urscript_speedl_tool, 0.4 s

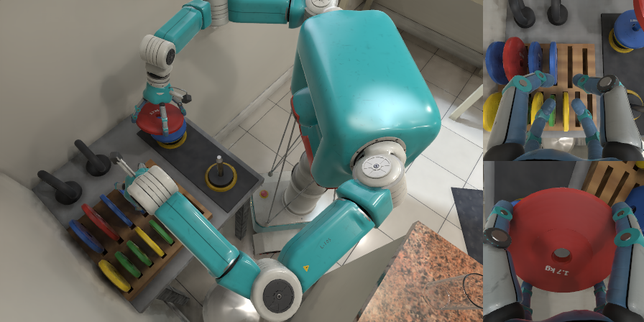R -236 733 542, -17 96 -22, -90 -25 -36, 126, tips 0 -77 121, 75 0 122, 0 73 122, -75 0 121. L -242 680 289, -43 82 38, 3 -41 91, 35, tips 0 24 124, 24 0 123, 0 -24 123, -24 0 123. Base. Camera 1670, 2 88 47, 100 -2 0

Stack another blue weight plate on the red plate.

speedl(in_tool([-0.085, -0.025, 0.006, 0.44, -0.22, -0.02]), a=5) # right
rq_move(9) # right
set_thumb([0.000, 0.000, 0.000]) # right
set_index([0.000, 0.000, 0.000]) # right
set_middle([0.000, 0.000, 0.000]) # right
set_ring([0.000, 0.000, 0.000]) # right
speedl(in_tool([0.027, -0.058, 0.154, 0.00, 0.00, 0.00]), a=5) # left
rq_move(184) # left
set_thumb([0.000, 0.000, 0.000]) # left
set_index([0.000, 0.000, 0.000]) # left
set_middle([0.000, 0.000, 0.000]) # left
set_ring([0.000, 0.000, 0.000]) # left
set_base([0.000, 0.000, 0.000])
